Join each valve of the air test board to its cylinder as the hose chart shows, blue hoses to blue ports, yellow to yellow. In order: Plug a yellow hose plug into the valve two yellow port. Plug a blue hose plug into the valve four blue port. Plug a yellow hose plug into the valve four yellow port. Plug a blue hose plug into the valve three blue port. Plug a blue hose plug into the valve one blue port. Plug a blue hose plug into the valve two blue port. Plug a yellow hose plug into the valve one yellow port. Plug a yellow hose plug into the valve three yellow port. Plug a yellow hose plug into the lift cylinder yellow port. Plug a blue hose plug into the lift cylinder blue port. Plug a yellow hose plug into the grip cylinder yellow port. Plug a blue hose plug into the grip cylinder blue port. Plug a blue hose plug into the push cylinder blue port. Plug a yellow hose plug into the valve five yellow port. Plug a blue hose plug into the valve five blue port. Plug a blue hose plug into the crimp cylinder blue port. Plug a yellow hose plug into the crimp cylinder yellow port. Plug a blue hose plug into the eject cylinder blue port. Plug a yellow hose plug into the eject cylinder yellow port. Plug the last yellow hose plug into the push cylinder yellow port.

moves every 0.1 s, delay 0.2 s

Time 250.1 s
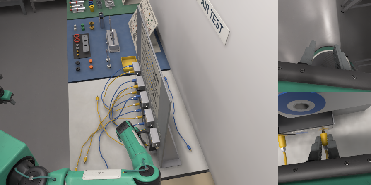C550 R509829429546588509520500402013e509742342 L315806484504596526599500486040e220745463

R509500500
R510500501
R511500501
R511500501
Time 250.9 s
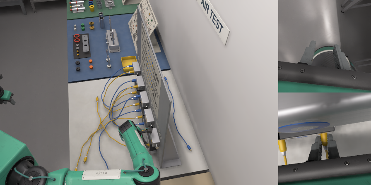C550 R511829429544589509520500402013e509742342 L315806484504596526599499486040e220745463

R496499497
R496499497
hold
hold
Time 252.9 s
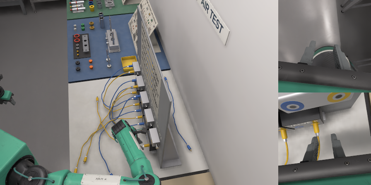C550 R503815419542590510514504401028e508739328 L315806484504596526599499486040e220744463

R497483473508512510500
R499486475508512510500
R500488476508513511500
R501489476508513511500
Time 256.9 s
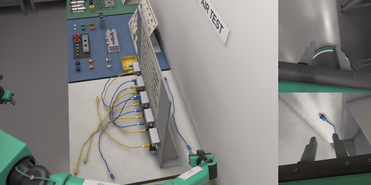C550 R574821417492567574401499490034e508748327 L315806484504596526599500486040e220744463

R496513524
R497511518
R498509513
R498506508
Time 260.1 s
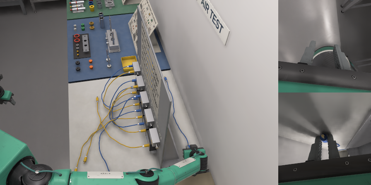C550 R572842435494567574400500491014e507762347 L315806484504596526599500486040e220744463

hold
R500494496
R500488492
R501480487
R501474484e502482485
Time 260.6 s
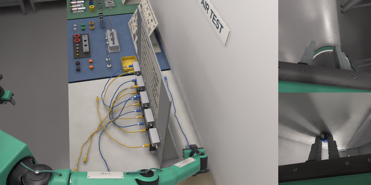C550 R572841434494567574400500491014e508760345 L315806484504596526599500486040e220744463

R503468479 Le501501502
R504463476
R503459472
R502454470
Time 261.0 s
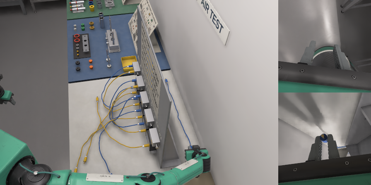C550 R574830427494567574400500492014e508752336 L315806484504596526599500486040e220745463

R502453470
R502454472500499500500
R502454473
R502453474
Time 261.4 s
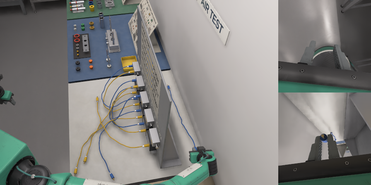C550 R576812415494567574400500491014e507745321 L315806484504596526599500486040e220745463

R501454475500501500500e493491477
R501455476500502500500
R501454476501502500500
R501453475501502500500
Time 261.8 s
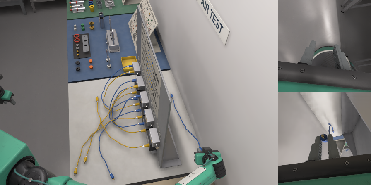C550 R577793404495567574400501492014e504742310 L315806484504596526599500486040e220744463

R500451477501503500500
R500449480500503500500
R499449481500503500500
R497451481500503500500
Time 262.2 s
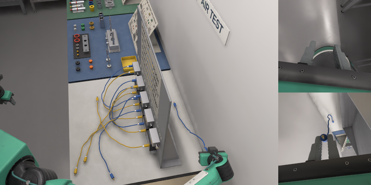C550 R578774395498566575400501496014e501743303 L315806484504596526599500486040e220744463

R496451480501504500500
R496449481501504500500
R496448483501504500500
R495448486501503500500
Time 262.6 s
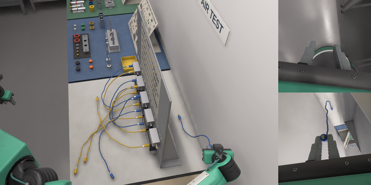C550 R578754387501566575400501501014e499743300 L315806484504596526599500486040e220744463

R494448487500503500500
R494448487500504500500
R493449488501504500500
R491451488501503500500
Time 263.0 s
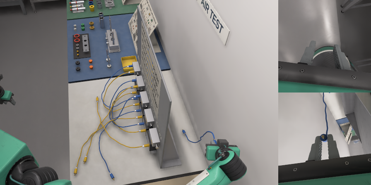C550 R576733380505566575400500506014e500739302 L315806484504596526599500486040e220744463

R489454489500502499500e501483507
R488458491500502499500 Le500504500
R487462493501503500500e499485504
R486467494
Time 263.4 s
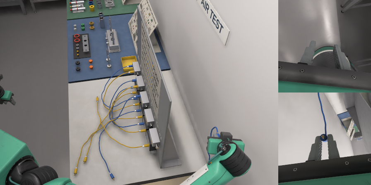C550 R573713376509565575401501511014e501733305 L315806484504596526599500486040e220744463

R485468494500501500500
R485474494500501500500
R485477496
R487481497500501499500
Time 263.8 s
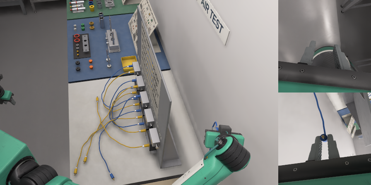C550 R568700373510565575401500513014e500728306 L315806484504596526599500486040e220745463

R488484498500501500500
R489486498
R490489498
R492493498
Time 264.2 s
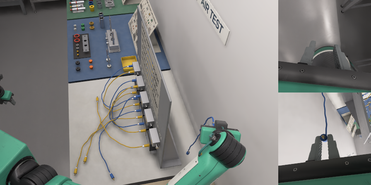C550 R564693372512565575401500515014e500726306 L315806484504596526599500486040e220745463

hold
hold
hold
hold
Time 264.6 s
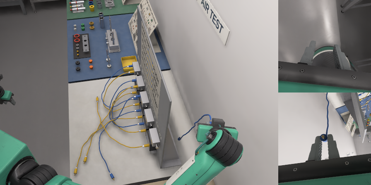C550 R561691371511565575401500515014e500726306 L315806484504596526599500486040e220745463

hold
hold
hold
hold
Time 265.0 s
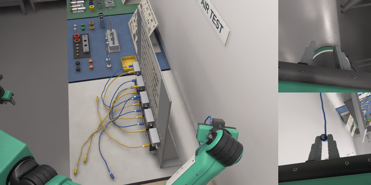C550 R562691371511565575401500515014e500726306 L315806484504596526599500486040e220745463

hold
hold
hold
hold
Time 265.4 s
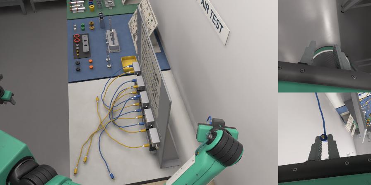C550 R562691371511565575401500515014e500726306 L315806484504596526599500486040e220745463

hold
hold
hold
hold
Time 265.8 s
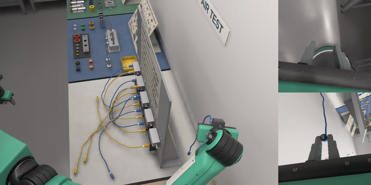C550 R562691371511565575401500515014e500726306 L315806484504596526599500486040e220745463

hold
hold
hold
hold
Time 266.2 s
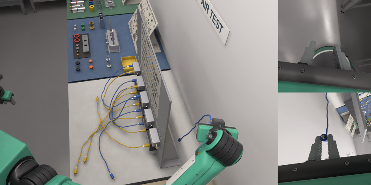C550 R562691371511565575401500515014e500726306 L315806484504596526599500486040e220745463

hold
hold
hold
hold
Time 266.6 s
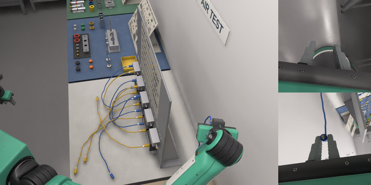C550 R562691371511565575401500515014e500726306 L315806484504596526599500486040e220745463

hold
hold
hold
hold
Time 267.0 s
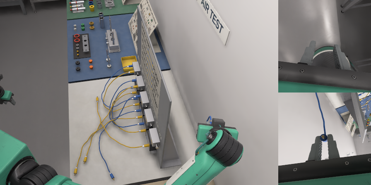C550 R562691371511565575401500515014e500726306 L315806484504596526599500486040e220745463

hold
hold
hold
hold
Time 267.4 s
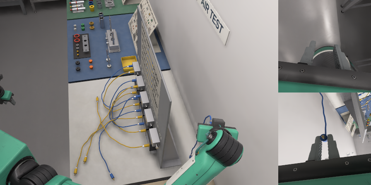C550 R562691371511565575401500515014e500726306 L315806484504596526599500486040e220745463

hold
hold
hold
hold
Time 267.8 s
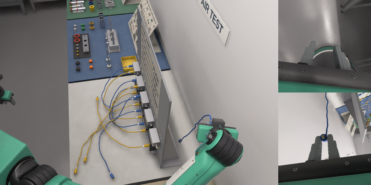C550 R562691371511565575401500515014e500726306 L315806484504596526599500486040e220745463

hold
hold
hold
hold
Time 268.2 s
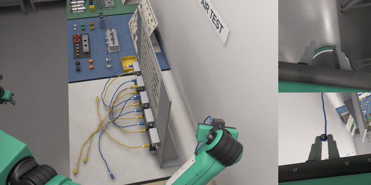C550 R562691371511565575401500515014e500726306 L315806484504596526599500486040e220745463

hold
hold
hold
hold
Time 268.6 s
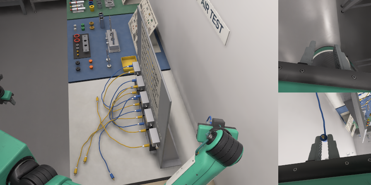C550 R562691371511565575401500515014e500726306 L315806484504596526599500486040e220745463

hold
hold
hold
hold
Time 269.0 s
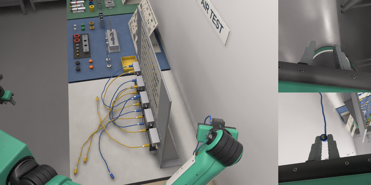C550 R562691371511565575401500515014e500726306 L315806484504596526599500486040e220745463

hold
hold
hold
hold
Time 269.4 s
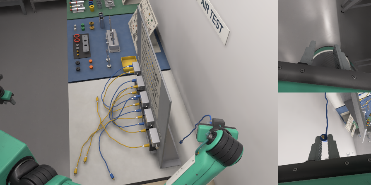C550 R562691371511565575401500515014e500726306 L315806484504596526599500486040e220745463

hold
hold
hold
hold
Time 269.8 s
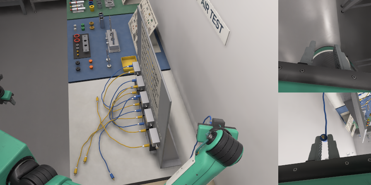C550 R562691371511565575401500515014e500726306 L315806484504596526599500486040e220745463

hold
hold
hold
hold
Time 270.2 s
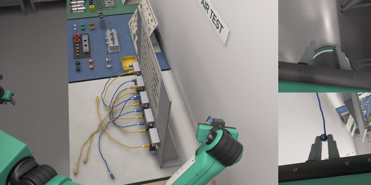C550 R562691371511565575401500515014e500726306 L315806484504596526599500486040e220745463

R495498498
R491498497
R486498495
R483499493
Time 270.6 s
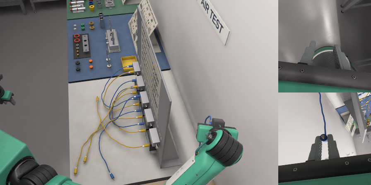C550 R561691371512565575401500515014e500727306 L315806484504596526599500486040e220745463

R479498492501499500500
R474498492501498500500
R469498492501497500500
R465497493
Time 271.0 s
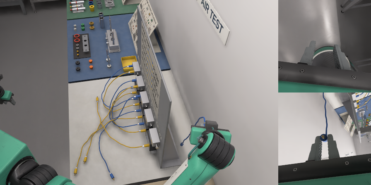C550 R554691369511564576401500514014e499732302 L315806484504596526599500486040e220745463

R460496493501497500500
R456496494501496500500
R451496497501495500500
R447495502501495500500
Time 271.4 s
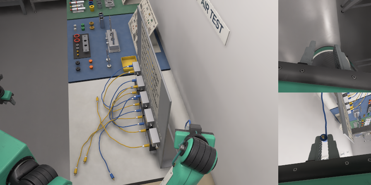C550 R539690365509563577401501511014e498738298 L315806484504596526599500486040e220745463

R445495508501494501500
R445495512501494501500
R445497516502493500500
R444500520502493500500
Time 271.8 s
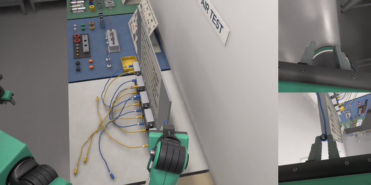C550 R518689367504562578400500504014e498741297 L315806484504596526599500486040e220745463

R445501525502494501500
R446499530502494501500
R448497532502494500500
R450497534502494500500
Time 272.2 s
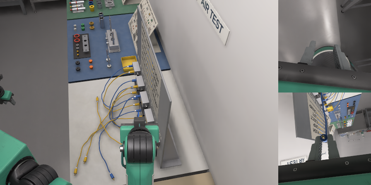C550 R496689375497560580400500497014e498741297 L315806484504596526599500486040e220745463

R452498535501494501500
R453498537501494501500
R455500539502495500500
R459501540502496500500
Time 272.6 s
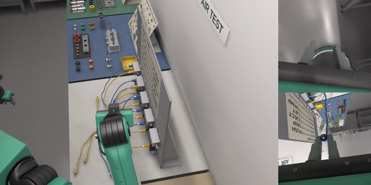C550 R476688389491559580401500489014e499734301 L315806484504596526599500486040e220745463

R460502541
R462503543
R464503544
R467502545
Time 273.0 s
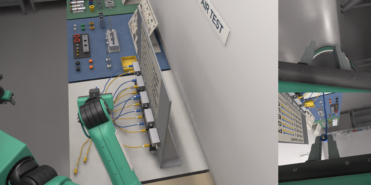C550 R459689406488558581401501484014e501724310 L315806484504596526599500486040e220745463

R469501547e500468533
R470501549
R471500548
R473500546
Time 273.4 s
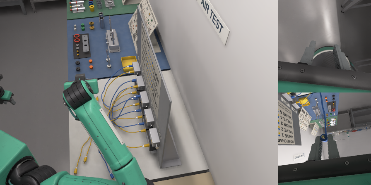C550 R445691425487558580401500484014e501710325 L315806484504596526599500486040e220744463

R474500546e491473540
R474501547
R474502549
R474503552
